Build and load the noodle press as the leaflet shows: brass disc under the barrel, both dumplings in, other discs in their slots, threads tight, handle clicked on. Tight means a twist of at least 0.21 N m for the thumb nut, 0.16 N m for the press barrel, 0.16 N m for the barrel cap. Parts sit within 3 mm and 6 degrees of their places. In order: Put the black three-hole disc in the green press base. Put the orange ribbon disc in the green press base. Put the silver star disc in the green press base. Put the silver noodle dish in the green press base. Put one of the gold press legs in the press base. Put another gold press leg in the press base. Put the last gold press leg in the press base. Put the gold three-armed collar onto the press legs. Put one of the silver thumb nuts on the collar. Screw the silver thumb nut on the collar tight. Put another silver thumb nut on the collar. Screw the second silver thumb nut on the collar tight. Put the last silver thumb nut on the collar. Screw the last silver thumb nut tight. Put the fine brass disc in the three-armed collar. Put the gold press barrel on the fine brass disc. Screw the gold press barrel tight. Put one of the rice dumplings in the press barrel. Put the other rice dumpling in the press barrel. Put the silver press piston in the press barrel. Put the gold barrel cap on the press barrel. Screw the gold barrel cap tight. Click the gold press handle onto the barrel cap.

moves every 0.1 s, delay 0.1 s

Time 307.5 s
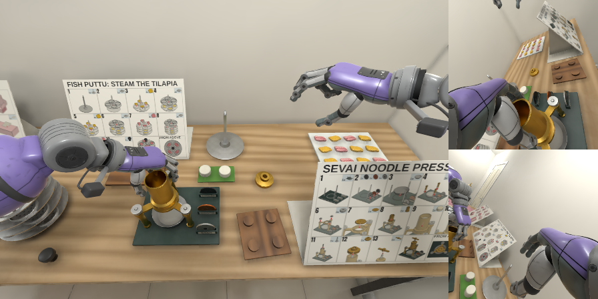C548 R549563335461587532434450556060t515510624i524585625m507585625r490540566e618563250 L461607316499600499427498432065t515493625i524413626m506414626r490460566e387555253 E500548

L500499500501448500500
L500499501501444500500
L500499501502443500500
L501499501501446501500t500498500i500502500m500503500
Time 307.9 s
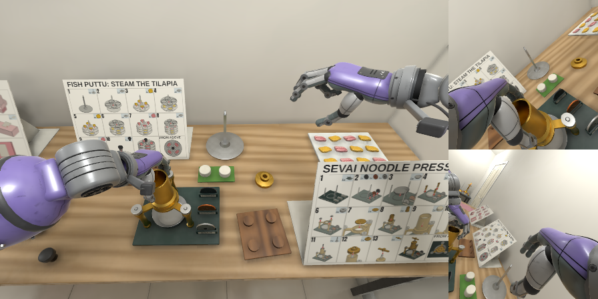C548 R549563335461587532434450556060t515510624i524585625m507585625r490540566e618563250 L461607315500600499493499400065t515493625i524413626m506414626r490460566e392563254 E500548

L501499500501464501500t500492500i500508500m500509500
Lt500499500i499500500m500501499
L499501499500499501500t500492500i500504500m500504499r500500499
L499501500499505500500t501483498i499508499m500508498r500500497
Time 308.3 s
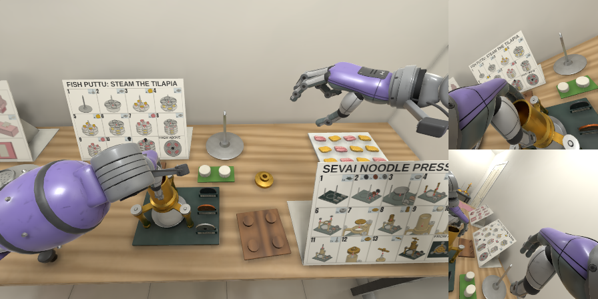C548 R549563335461587532434450556060t515510624i524585625m507585625r490540566e618563250 L461607315500600500534500406056t515489625i523417626m506418625r490460566e403575260 E500548

L500501500499524500500t502473495i499514498m500514497
L500500501500545500500t501474495r500500497e463465481
L500500500500557500500t502472494i499513498m500514497r500500497
L500500499499559500500
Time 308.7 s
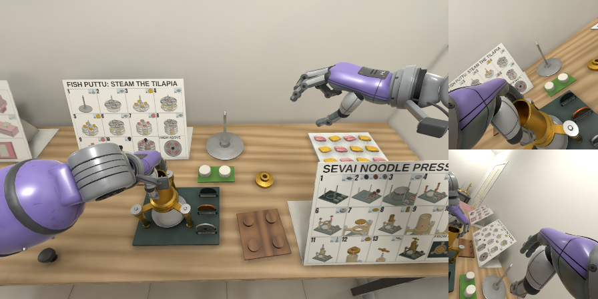C548 R549562335461587532434450556060t515510624i524585625m507585625r490540566e618563250 L461607315499600500493500400051t515486624i523420625m506420625r490460562e396568256 E500548

L500500500500554499500t501472494r500500497e480461492
L500500500500548498500e488465502
L500500500500546499500r500499497
L500500501499545499500
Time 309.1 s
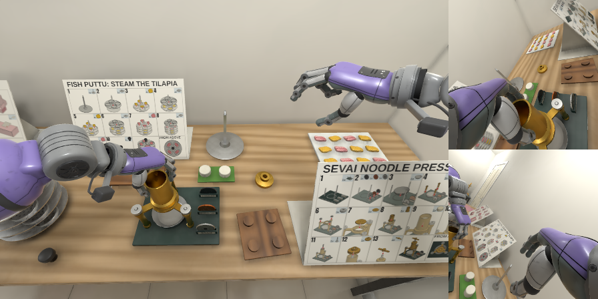C548 R549562335461587532434450556060t515510624i524585625m507585625r490540566e618563250 L461607315499600500427499432050t515486625i523420625m506420625r490460559e386552253 E500548

L500500501499545499500
L500500501500548499500r500499499
L501500500500554499500e521508533
L501500500499559500500
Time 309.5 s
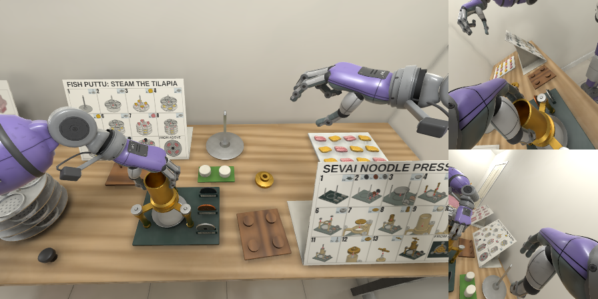C548 R549562335461587532434450556060t515510624i524585625m507585625r490540566e618563250 L461607316500600500400500503050t516486625i523420625m506420625r490458556e391552263 E500548

L501500500499559500500t500472494r500499499
L502500500499560500500
L502500500499558500500t500476496i499511499m500512498e537501539
L502500500499541500500t500490499i500505500m500505499
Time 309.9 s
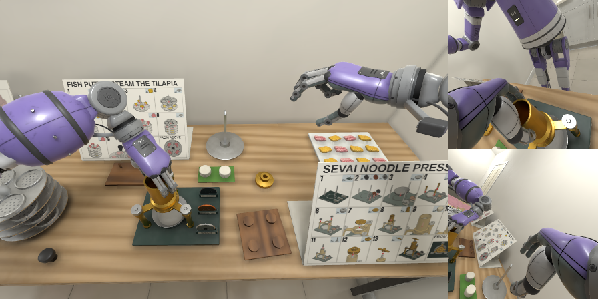C548 R549563335462587532434450556060t515510624i524585625m507585625r490540566e618563250 L461607315500600500427500569050t516486625i523421625m506421625r490457556e401555275 E500548

Lt500501500i500499500m500499500r500501501
Lm500499500
L501500500500498501500t499501500i500498500m500498500
L500500500500481501500t499501500i500498500m500497500
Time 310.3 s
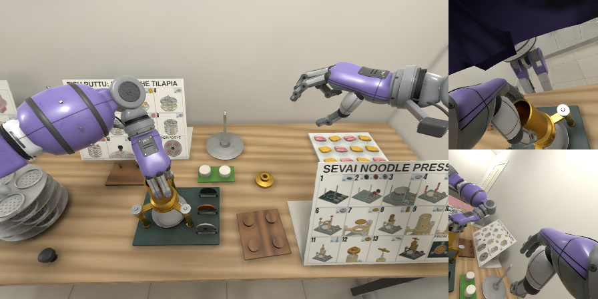C548 R549562335461587532434450556060t515510624i524585625m507585625r490540566e618563250 L462607316500600500446500584055t517489625i524419625m506419625r490458556e408554282 E500548

L500500500500459500500t499504500i500496500m500495500
L499501499500445500500t499506500i500494500m500495500r500501504
L499500499501441500500t499504500i500497500r500501505e464493459
L499500499501441500500t500501500i500499500r500502506
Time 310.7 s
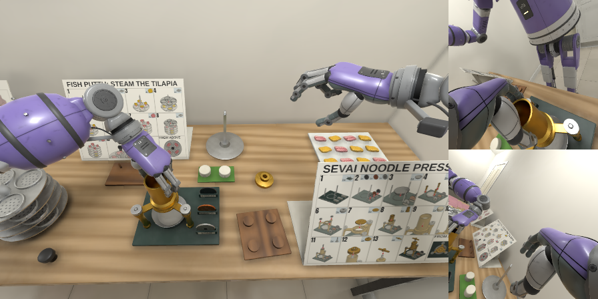C548 R549562335461587532434450556060t515510624i524585625m507585625r490540566e618563250 L461607316499600500409499541065t515494625i524414625m506414625r490459559e399555273 E500548

L500499500501441499500m501500500r500501505
L500500500500445499500r500500504
L500499499501451499500t500499500
L501500499501454499500
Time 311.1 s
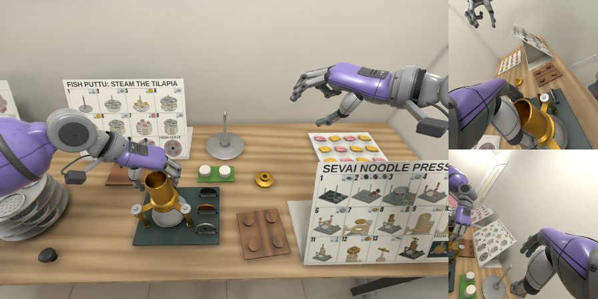C548 R549563335461587532434450556060t515510624i524585625m507585625r490540566e618563250 L461607316498600499411498455065t515494625i524413625m507413625r490460565e387550256 E500548

L501500499501456499500
L501500500501456500500
L501500500500452500500
L501500501501447500500
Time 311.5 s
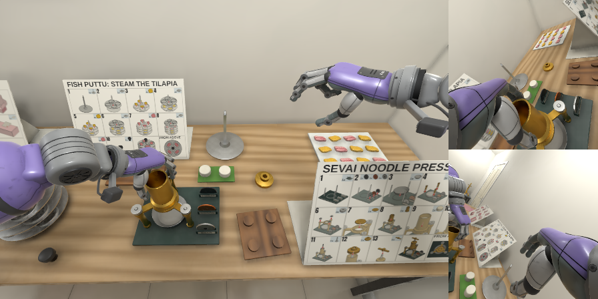C548 R549563335461587532434450556060t515510624i524585625m507585625r490540566e618563250 L461607315499600499448499414065t515493625i524413625m507413625r490460566e386551253 E500548

L500500501501442500500
L500499501501442501500t500501500i500501500
L500499500501456501500t500495500i500507500m500506500
L500500499500479501500t500489500i500511500m500511500
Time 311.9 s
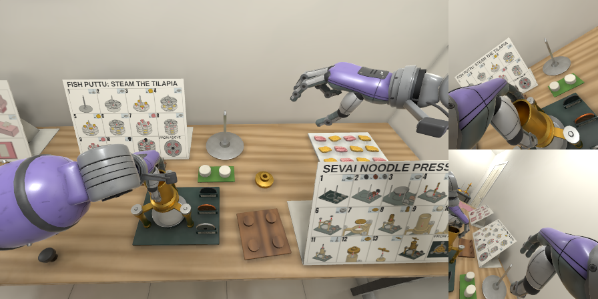C548 R549563335461587532434450556060t515510624i524585625m507585625r490540566e618563250 L462607316501600500525500403064t515493625i524414625m507414625r490460566e396565260 E500548

Li500505500m500505500
L500501500499501501500t499501500i499500500m500499500
L500501500500516501500t500492499i499505500m499505499r500500499
L500501500500538501500t501481497i499511499m499511498r500500497
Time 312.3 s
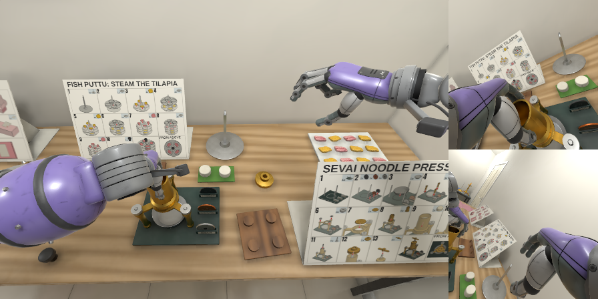C548 R549563335461587532434450556060t515510624i524585625m507585625r490540566e618563250 L462607316500600500532500405055t515488625i524419625m507418625r490460566e401570263 E500548

L499501499499552500500t501473495i499514498m500514497
L499500499499559500500r500500497
L499500499499555499500t500472494i499515498m500515497r500500497e477462486
L499500499500550499500
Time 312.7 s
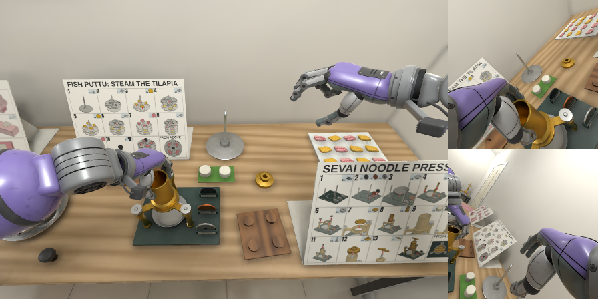C548 R549563335461587532434450556060t515510624i524585625m507585625r490540566e618563250 L462607316498600499460499408051t516486625i524421625m506420625r490460562e389557255 E500548

L499500500500546499500r500500497
L499500500500545499500
L499500501499544499500r500499497
L499500501499547500500
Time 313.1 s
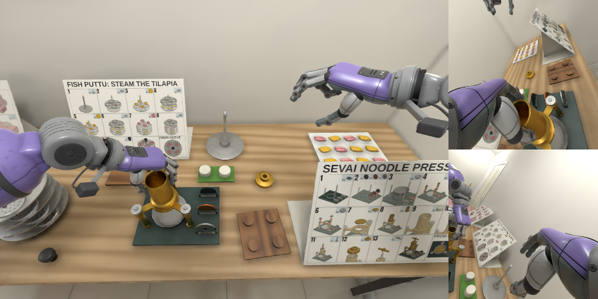C548 R549563335461587532434450556060t515510624i524585625m507585625r490540566e618563250 L461607315499600500412499452050t516486625i524422625m506420625r490460558e386549255 E500548

L500500501499553500500
L500500501500558499500r500499499
L500500501500558499500e530508541
L501500501500558500500
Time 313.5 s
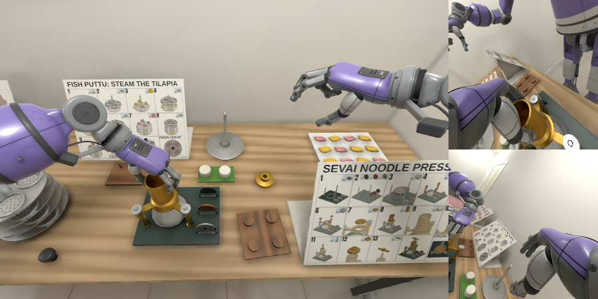C548 R549563335462587532434450556060t515510624i524585625m507585625r490540566e618563250 L461607315500600500406500535050t516487625i524422626m506421625r490458556e396553269 E500548

L502500501500560501500e537499543
L502500501499549500500
L502500501499527500500
hold
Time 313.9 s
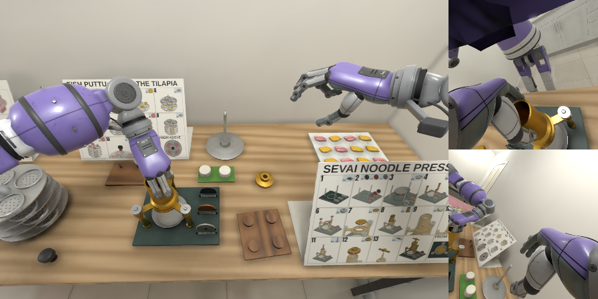C548 R549562335461587532434450556060t515510624i524585625m507585625r490540566e618563249 L461607315500600499446501584050t517487625i524422626m506421625r490458556e407553282 E500548

Lt498472494m500513496r500499499
L502500501500501500500
hold
hold
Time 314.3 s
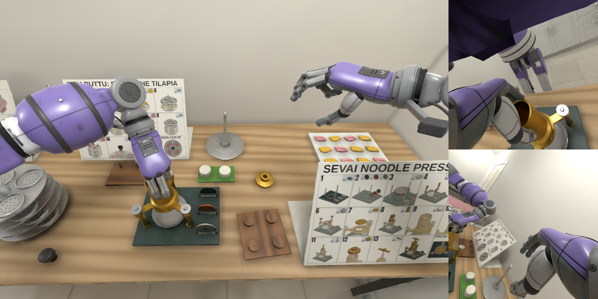C548 R549562335461587532434450556060t515510624i524585625m507585625r490540566e618563250 L461607315500600499447500585050t517487625i525422626m507421625r490457555e407553282 E500548

L500500500500500500500
hold
hold
hold
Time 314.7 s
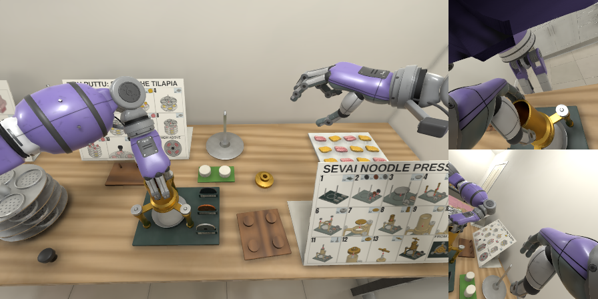C548 R549562335461587532434450556060t515510624i524585625m507585625r490540566e618563250 L461607315499600499447500585050t515487624i524422626m507421625r490457555e407553282 E500548

L500500500
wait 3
L501500501t500479497i498511499m500511498
L502500501500499500500t500493500i499504500m500504500
Lt500501500i500499500m500499500
L502500501501495500500t500501500i500499500
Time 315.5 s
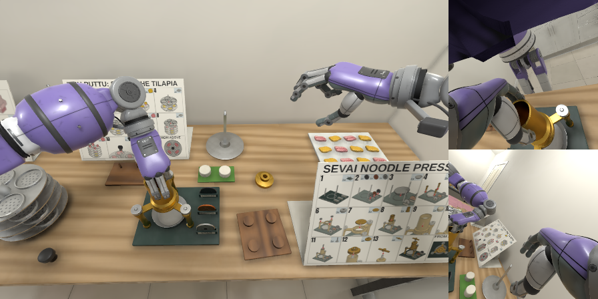C548 R549562335461587532434450556060t515510624i524585625m507585625r490540566e618563250 L461607315499600499447500585052t515487625i524421626m507420625r490457555e407553282 E500548

L502500501501476500500t500501500i500498500m500498500
L500500500500455500500t499502500i500498500m500498500
L498500499500445500500t500505500i500494500m500494500r500501502
L499500499500443499500r500501505e466492461
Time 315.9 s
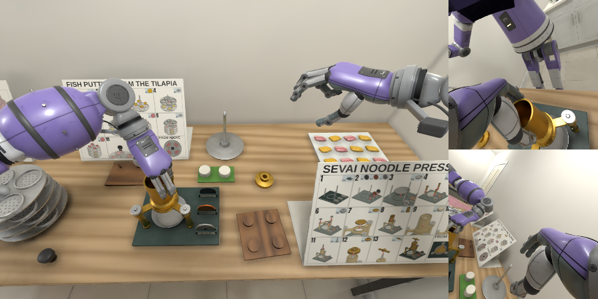C548 R549562335461587532434450556060t515510624i524585625m507585625r490540566e618563249 L462607315499600500422499563057t515490625i525419626m507418625r490457555e401553276 E500548

L500500500500442499500t500502500i499496500r500501505
L500500500500442500500r500501505
L500500500501446500500r500501505
L500499499501451499500r500501505
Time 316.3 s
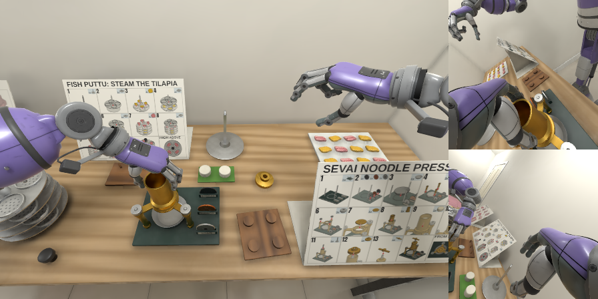C548 R549562335461586532434450556060t515510624i524585625m507585625r490540566e618563250 L461607316498600499401498486065t515494625i524413626m507413625r490458561e389550261 E500548

L500500499501455499500r500501503
L500500499501455499500
L500500500501456500500
L501499500501451500500
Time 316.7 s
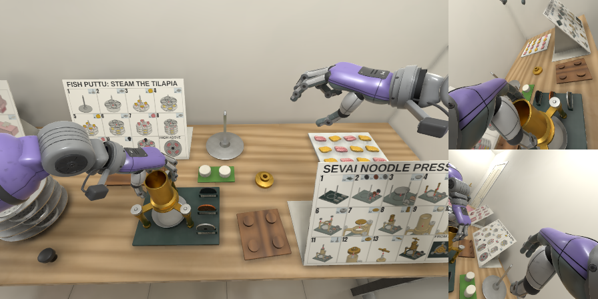C548 R549562335461587532434450556060t515510624i524585625m507585625r490540566e618563250 L461607315499600499438499421065t515494625i524413626m507413625r490460566e386550254 E500548

L501500501501446500500
L500500501501443500500
L500500501501443501500m500502500
L500500500500460501500t500494500i500505500m500507500
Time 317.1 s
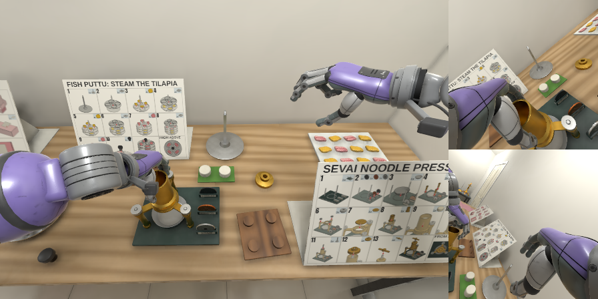C548 R549562335461587532434450556060t515510624i524585625m507585625r490540566e618563250 L461607315501600500511500401065t515494625i524413626m507413625r490460566e396564262 E500548

L500500500500484501500t500490500i500510500m500511500
L499500499t500490500i500510500m500505500
L499501499499503501500t500502500i500504500m499500500
L500501499499520501500t500495499i500504499m499505499
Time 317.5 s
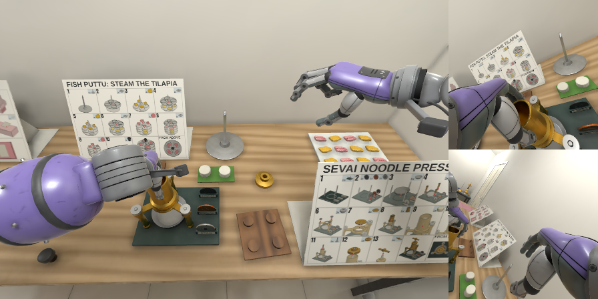C548 R549562335461587532434450556060t515510624i524585625m507585625r490540566e618563250 L461607315501600501535500406053t515488625i524420626m507419626r490460566e400567264 E500548

L500501500499542501500t500484498i499509499m500510498r500500497
L500500499500555500500t501473495i499513498m500514497e465460473
L499500498500557499500t501473495i499513498r500500497
L499500499500555499500t501471494i498515497m500515496r500500497
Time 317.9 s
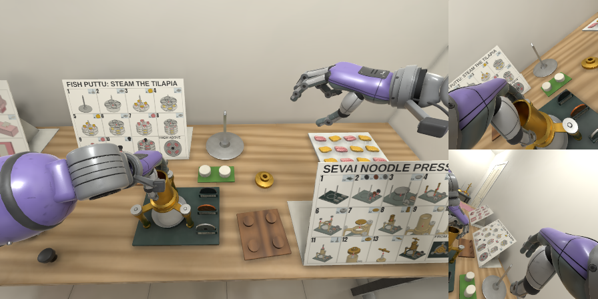C548 R549562335461587532434450556060t515510624i524585625m507585625r490540566e618563250 L462607316499600499486499401051t515487624i524421626m506421625r490460563e391558257 E500548

L499500499499549499500t501472494i498516497m500516496e490476496
L499500500499546499500r500500497
L499500500500544499500r500499497
L499500501500545499500
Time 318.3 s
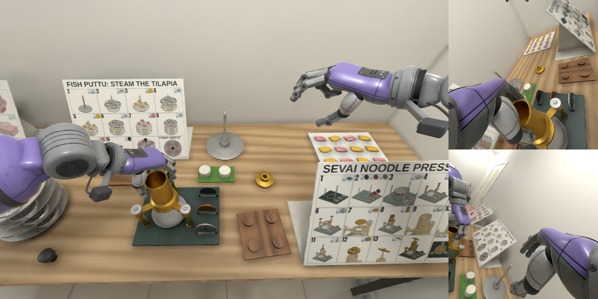C548 R549563335461587532434450556060t515510624i524585625m507585625r490540566e618563250 L461607315499600499424498435050t515487624i524422625m506421625r490460560e385548255 E500548

L499500501500548499500
L500500501500552500500r500499498
L500500501500556500500
L500499501499558500500
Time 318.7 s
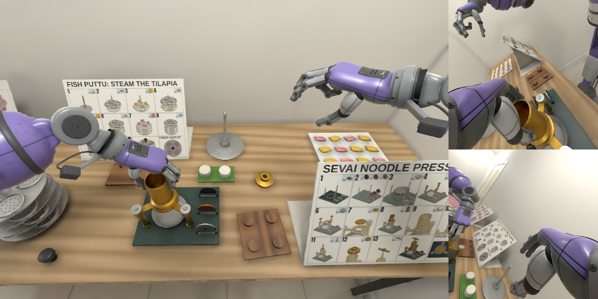C548 R549562335461587532434450556060t515510624i524585625m507585625r490540566e618563250 L461607315499600500400499497050t516487624i524422625m506421625r490458557e390549263 E500548

L500499501499558500500r500499499e534504541
L500500501500559500500e536497541
L501499501500546500500t500486498i499508499m500508498
L501499501499524500500t499500500i500501500m500501500r500501501
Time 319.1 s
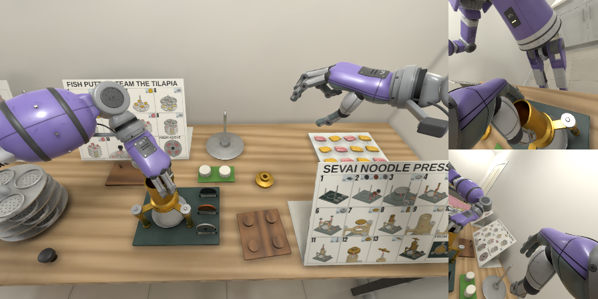C548 R549562335462587532434450556060t515510624i524585625m507585625r490540566e618563250 L461607315500600500430500572050t516487624i524422625m506421625r490457556e403551278 E500548

Lt499501500i500499500m500499500
Lt499501500i500498500m500498500
L501500501501487500500t499501500i500498500m500498500
L501500500501465500500t500502500i500498500m500497500e477498480
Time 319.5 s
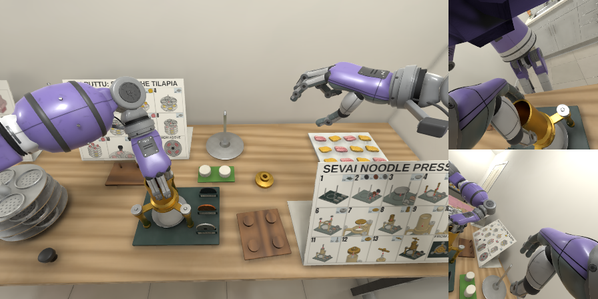C548 R549562335461587532434450556060t515510624i524585625m507585625r490540566e618563250 L461607315500600499447500584055t516489624i524420625m506419625r490458557e407551282 E500548

L499500499500448500500t499505500i499493500m500494500r500501503
L498500499500442500500i499494500r500501505
L499500500500442500500t499502500i500497500r500501506
L500500500500442499500r500501506e472488462
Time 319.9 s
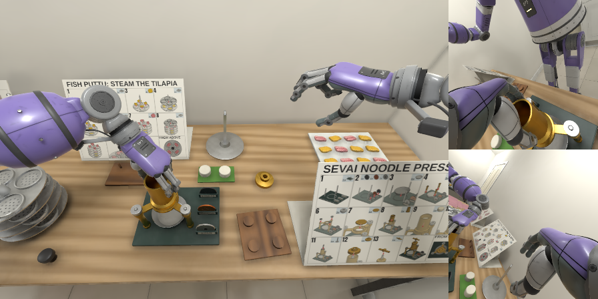C548 R549562335461587532434450556060t515510624i524585625m507585625r490540566e618563250 L461607315499600500407499537065t515494625i523413626m506414625r490459559e396550271 E500548

L500499500501446499500t500499500
L500499499501451499500
L501500499500455499500r500500501
L501501499500457499500
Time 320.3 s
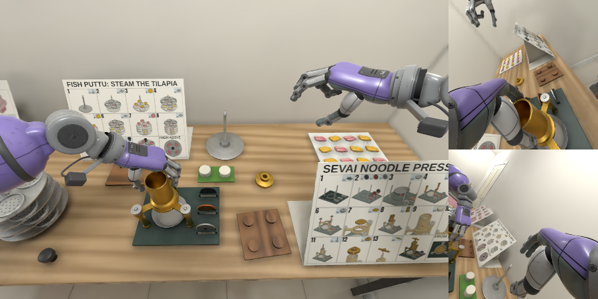C548 R549562335461587532434450556060t515510624i524585625m507585625r490540566e618563250 L461607316499600499408498461065t515493625i524413626m506413625r490460565e387546258 E500548

L500500500501457500500
L500500500501457500500
L501499500501451500500
L501500500501446500500
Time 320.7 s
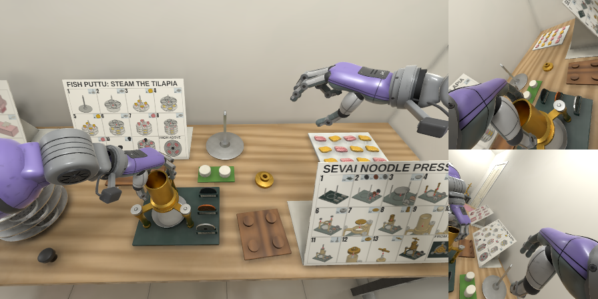C548 R549562335461587532434450556060t515510624i524585625m507585625r490540566e618563250 L461607315500600499455499411065t515493625i524413626m506413625r490460566e387551256 E500548

L500500501501442500500
L500500501500446501500t500498500i500502500m500503500
L501499500500465501500t500492500i500508500m500508500
Lt500499500i499500500m500501500
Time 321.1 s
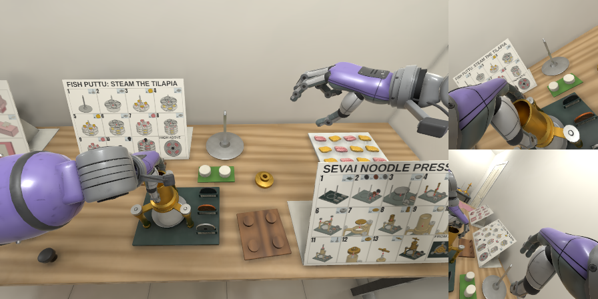C548 R549562335461587532434450556060t515510624i524585625m507585625r490540566e618563250 L461607315501600500530500405062t515492625i524415626m506415625r490460566e398564265 E500548

Lt500492500i499503500m500503500r500500499
L499501499500505501500t501482498i499508499m500508498r500500497
L500501500500524501500t502472495i499515498m500514497
L500501500499545500500m500513497r500500497
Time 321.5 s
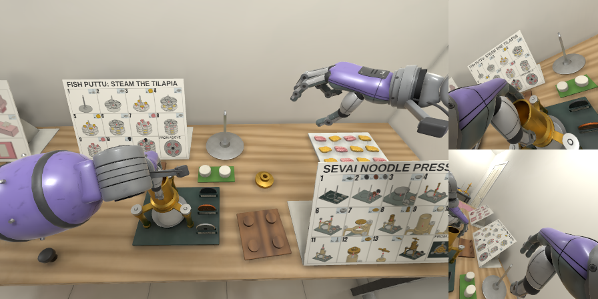C548 R549562335461587532434450556060t515510624i524585625m507585625r490540566e618563250 L461607315500600500529500404052t516486625i523419625m506419625r490460564e396562263 E500548

L500501500499557500500t501472494i499513498m500514497r500500497
L500501499499559499500r500500497e474462478
L500501500500552499500r500500497
L500501500500547499500r500499497
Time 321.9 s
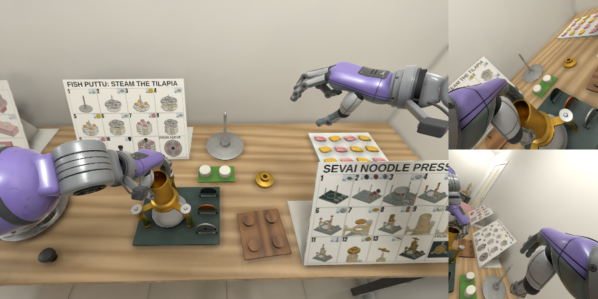C548 R549562335461587532434450556060t515510624i524585625m507585625r490540566e619563250 L462607315499600499462499407051t515485625i523420625m506420625r490460560e387551256 E500548

L500500500500544499500
L500501501499544499500
L500501501499543499500r500499499
L500500501500547499500
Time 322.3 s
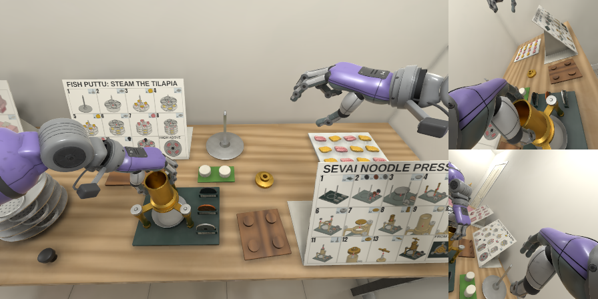C548 R549562335461587532434450556060t515510624i524585625m507585625r490540566e618563250 L461607315499600500414499450051t515486625i523420625m506420625r490459558e386546256 E500548

L501500501500553500500e519506531
L501500501499557500500r499499499
L501500501499558500500
L501500500499559500500
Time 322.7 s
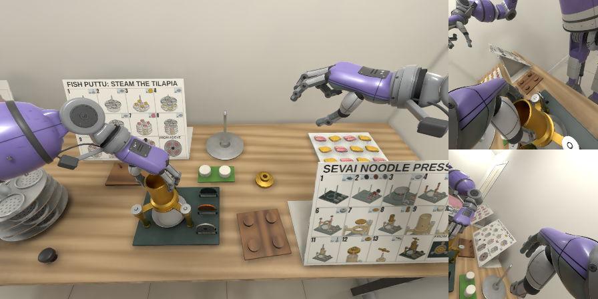C548 R549562335462587532434450556060t515510624i524585625m507585625r490540566e618563250 L461607315499600500405499530051t516486625i523420625m506420625r490458556e396549272 E500548

L502500500499558500500e536500540
L502500500499544500500
L502500500499522500500
L501500500500506501500
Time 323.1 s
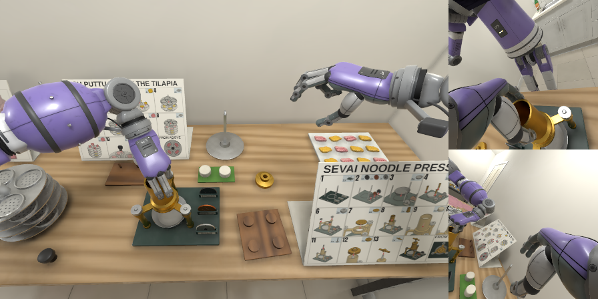C548 R549562335461587532434450556060t515510624i524585625m507585625r490540566e618563249 L461607315500600500446500584051t517486625i523420625m506420625r489457556e406549283 E500548

hold
Lt499473494i499512499m500512498
Lt499487498i500506500m500506499
L501500500500499500500t500501500i500500499m500501500
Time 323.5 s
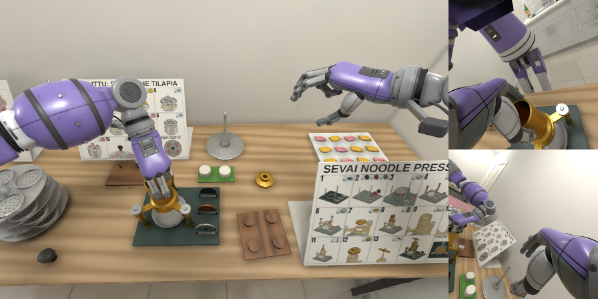C548 R549562335461587532434450556060t515510624i524585625m507585625r490540566e618563249 L461607315499600500448500585051t517486625i524420625m506420625r489457556e406549283 E500548

Li500499500m500499500
L501500500500498500500t500501500i499498500m500498500
L501500500500484500500t500501500i500498500m500498500
L500500500500463500500t500502500i500497500m500497500e476497478
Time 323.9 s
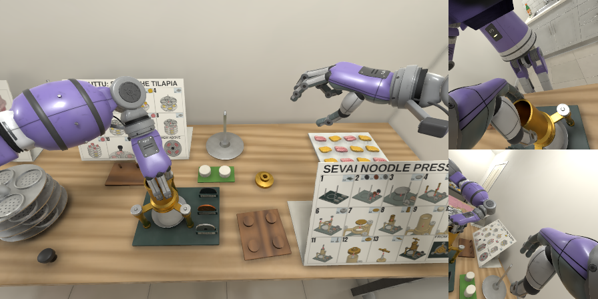C548 R549562335461587532434450556060t515510624i524585625m507585625r490540566e618563249 L462607315500600500444500583056t517489625i523418625m506418625r489457556e406549283 E500548

L499500499500448500500t499506500i500495500m500495500r500501504
L499500499500442500500t498505500i500497500m500496500r501502506
L499500499500443499500t498502500i500498500r501502507
L499500500501445499500r500501505e473488463
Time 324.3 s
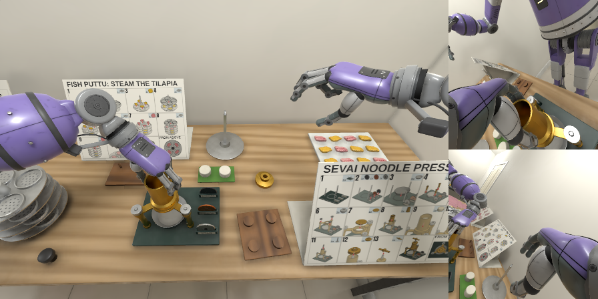C548 R549562335461587532434450556060t515510624i524585625m507585625r490540566e618563250 L461607315499600500401499515066t515494625i524414625m506414625r490459562e392547267 E500548

L499500500501448500500r500500504
L500499500501453499500r500500502
L501500499500457499500
L501500499500459499500
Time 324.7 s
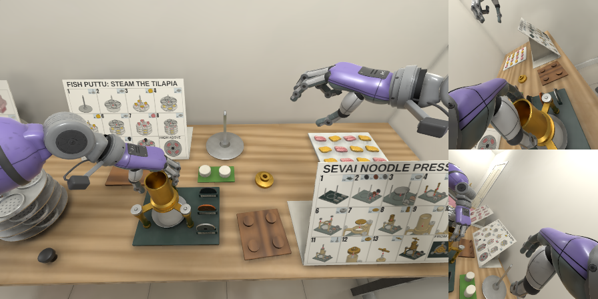C548 R549562335461587532434450556060t515510624i524585625m507585625r490540566e618563250 L461607315499600499411499455065t515494625i524413625m506413625r490460566e386544259 E500548

L501500500501458500500
L501500500501457500500
L501500501501451500500
L500500501501446500500
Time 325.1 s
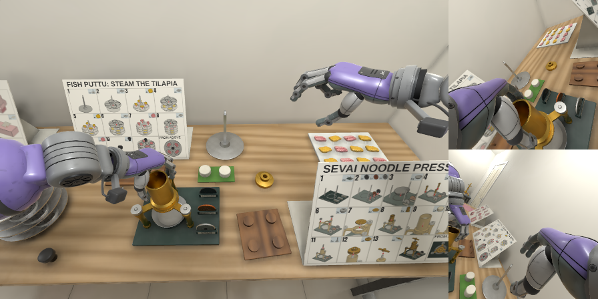C548 R549562335461587532434450556060t515510624i524585625m507585625r490540566e618563250 L461607315500600499454499411065t515494625i524413625m506413625r490460566e386546256 E500548

L500500501501442500500
L500499500501445501500t500499500i500503500m500502500
L500499500500463501500t500493500i500509500m500508500
Lt500489500i500506500m500510500
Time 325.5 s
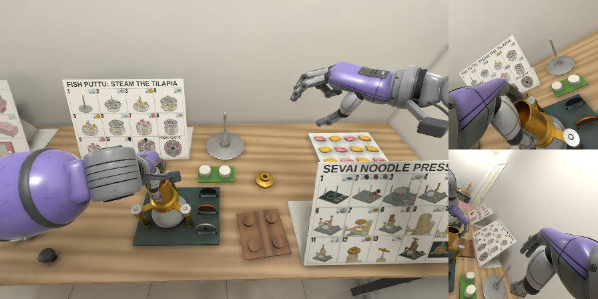C548 R549562335461587532434450556060t515510624i524585625m507585625r490540566e618563250 L462607315501600500529500404063t515493625i524415625m506415625r490460566e395559265 E500548

L500501499i500505500m500505500
L500501499500504501500t500499500i500502500m500501500
L500502500500522501500t501489499i499507500m500507499r500500498
L500502500499543500500t501478496i499512498m500512497r500500497e471471476
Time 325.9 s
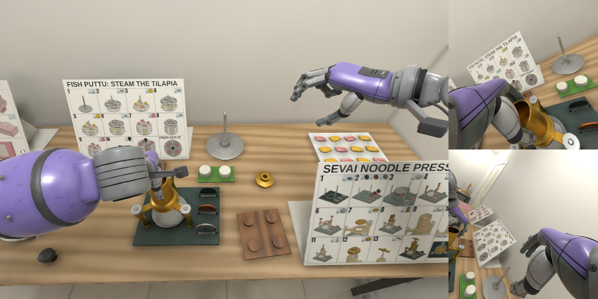C548 R549562335461587532434450556060t515510624i524585625m507585625r490540566e618563250 L462607315500600500529500404054t515488625i524420625m506419625r490460566e398561267 E500548

L499501499499555500500t501474495i499513498m500513497r500500497
L499501498499557500500t501472494i499515498m500515496r500500497
L499501499500553499500r500500497e484471484
L499501500500546499500r500500497
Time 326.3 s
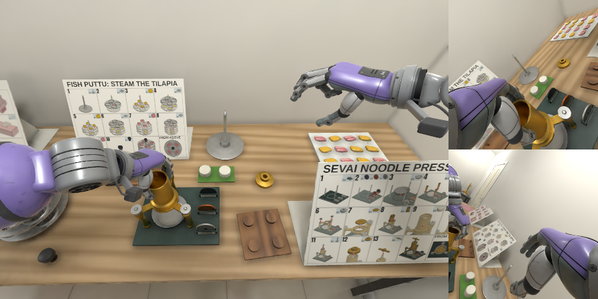C548 R549562335461587532434450556060t515510624i524585625m507585625r490540566e618563250 L462607315498600499455499411050t516486624i524421625m506421625r490460561e387549257 E500548

L498501500499543499500r500499497
L499501500499542499500
L499501501500541500500
L499501501500543500500r500499498
